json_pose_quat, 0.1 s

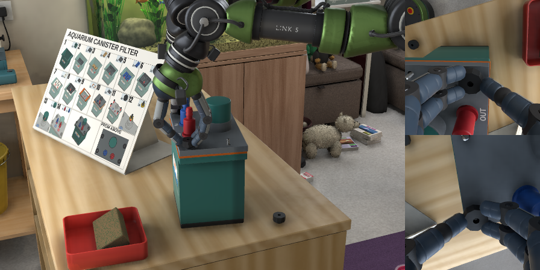R 726 -96 206, 5 13 -99, -7 99 13, 13, tips 0 -14 142, 12 16 145, -12 16 145. L 714 81 209, -12 -5 -99, 99 -4 -12, 14, tips 0 16 144, 12 -16 146, -12 -15 146. Base. Camera 736 1124 672, -5 -91 -40, -100 6 -2
{"right": {"position": [0.726, -0.096, 0.206], "rotation": [0.028, -0.033, 0.997, 0.066], "gripper": 0.013, "thumb": [0.000, -0.014, 0.142], "index": [0.012, 0.016, 0.145], "middle": [-0.012, 0.016, 0.145]}, "left": {"position": [0.714, 0.081, 0.209], "rotation": [0.025, -0.720, -0.691, 0.060], "gripper": 0.014, "thumb": [0.000, 0.016, 0.144], "index": [0.012, -0.016, 0.146], "middle": [-0.012, -0.015, 0.146]}, "base": [0.000, 0.000, 0.000]}

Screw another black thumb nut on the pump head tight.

{"right": {"position": [0.727, -0.095, 0.208], "rotation": [0.026, -0.064, 0.996, 0.065], "gripper": 0.000, "thumb": [0.000, -0.009, 0.140], "index": [0.012, 0.012, 0.143], "middle": [-0.012, 0.012, 0.144]}, "left": {"position": [0.713, 0.082, 0.209], "rotation": [0.025, -0.701, -0.710, 0.062], "gripper": 0.001, "thumb": [0.000, 0.014, 0.144], "index": [0.012, -0.014, 0.146], "middle": [-0.012, -0.013, 0.146]}}
